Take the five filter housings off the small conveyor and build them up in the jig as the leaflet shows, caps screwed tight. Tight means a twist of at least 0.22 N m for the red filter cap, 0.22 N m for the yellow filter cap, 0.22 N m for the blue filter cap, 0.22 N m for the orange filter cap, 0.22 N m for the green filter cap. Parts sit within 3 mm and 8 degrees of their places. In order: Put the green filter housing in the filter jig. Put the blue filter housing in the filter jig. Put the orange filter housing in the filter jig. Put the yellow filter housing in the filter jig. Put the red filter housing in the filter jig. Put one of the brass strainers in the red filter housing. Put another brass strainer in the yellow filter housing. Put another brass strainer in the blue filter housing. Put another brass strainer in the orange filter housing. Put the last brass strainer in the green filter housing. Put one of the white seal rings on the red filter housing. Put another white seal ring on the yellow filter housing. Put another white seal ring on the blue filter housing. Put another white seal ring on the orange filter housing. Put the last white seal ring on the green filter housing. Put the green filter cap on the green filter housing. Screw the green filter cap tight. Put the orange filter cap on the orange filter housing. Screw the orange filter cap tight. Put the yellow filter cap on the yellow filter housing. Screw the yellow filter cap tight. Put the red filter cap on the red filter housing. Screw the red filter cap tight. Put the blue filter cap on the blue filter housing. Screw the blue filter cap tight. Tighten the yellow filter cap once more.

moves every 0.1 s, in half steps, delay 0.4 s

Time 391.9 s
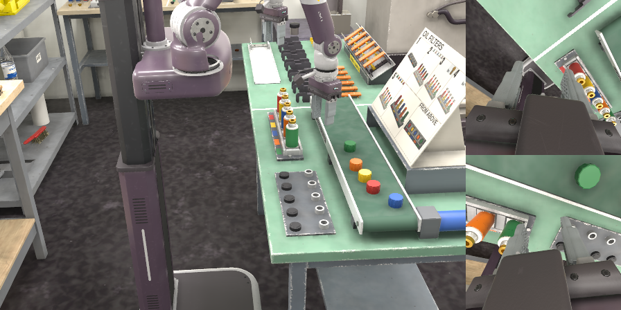C529 R563673614499600500564501423049e530556601 L527645731500600500568500427057e501528707

hold
R501498496498498498500
hold
hold
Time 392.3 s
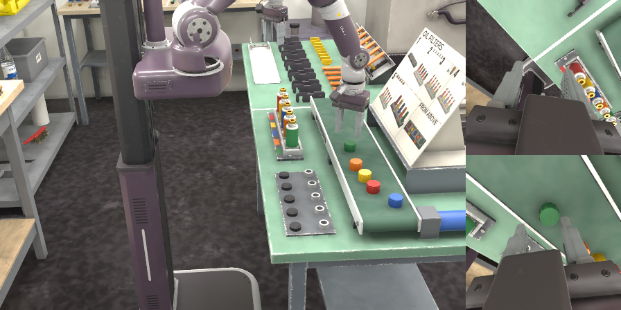C529 R577677606499600501588501453049e537564596 L527645731500600500568500427057e501527707

R498516498
R500532498
R500544498
R498546498
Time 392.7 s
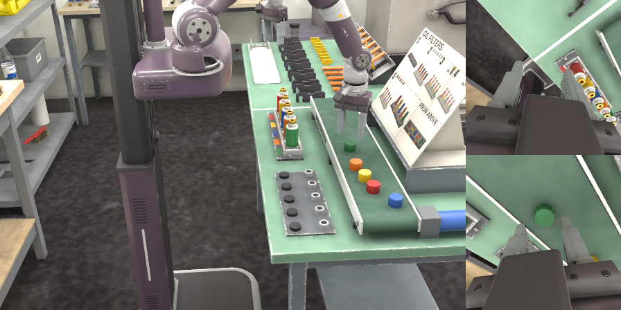C529 R577678606500600500589500453049e537564596 L527645731500600500568500427057e501527707

R496538497
R498526498
R498512498
hold
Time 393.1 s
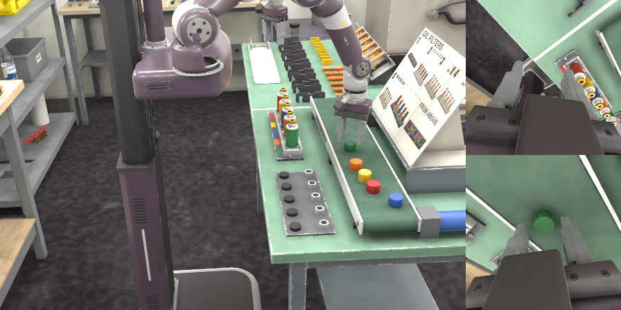C529 R577687606499600500588500453049e539571596 L527645731500600500568500427057e501527707

hold
hold
R498498498500500500460
R498498498500500500460
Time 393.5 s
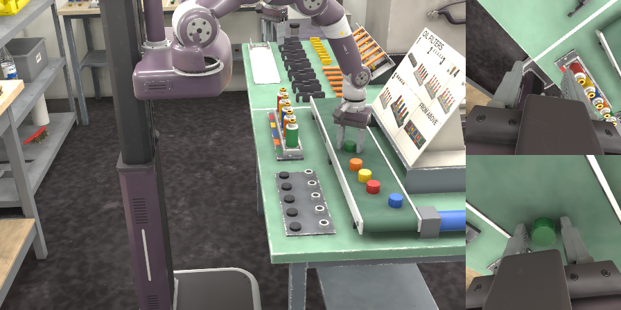C529 R577690605500600500588500453049e540575596 L527645731500600500568500427057e501527707

R498498500502500498460
hold
R498496498500500500500
R498480498
R498460498
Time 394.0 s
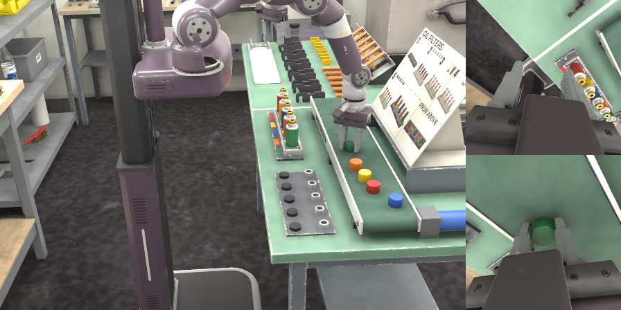C529 R577690605500600500588500453033e539574596 L527645731500600500568500427057e501527707

R498442498
R498432498
R498436498
R498450498
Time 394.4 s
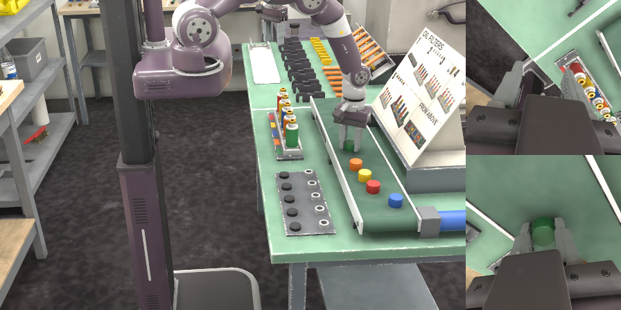C529 R577687606500600500588500453033e539571596 L527645731500600500568500427057e501527707

R498472498
hold
R498498500
hold
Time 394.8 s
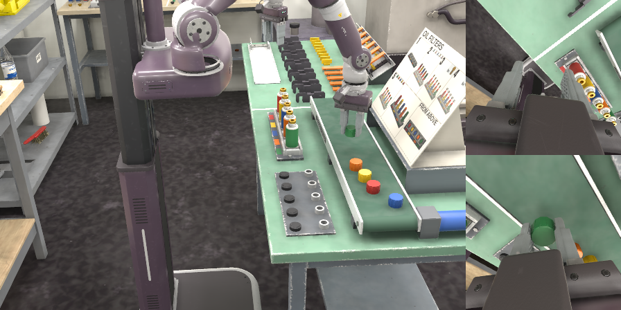C529 R577674605501600500588500453033e536561595 L527645731500600500568500427057e501527707

R496498499500496500500
R483494506500476500500
R468490514500452500500
R455486522502428500500
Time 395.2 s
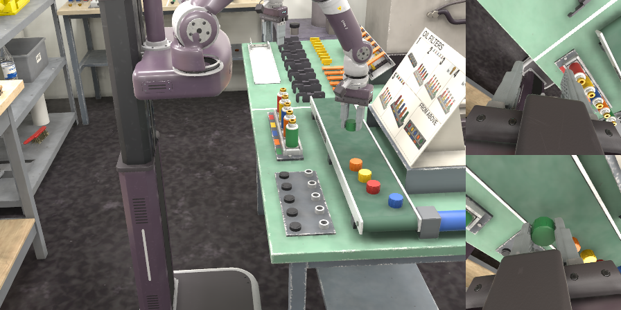C529 R577672606500600500588500453033e536560595 L527645731500600500568500427057e501527707

R442484528502408500500
R435484534502398500500
R433484533500394502500
R433482533500392502500
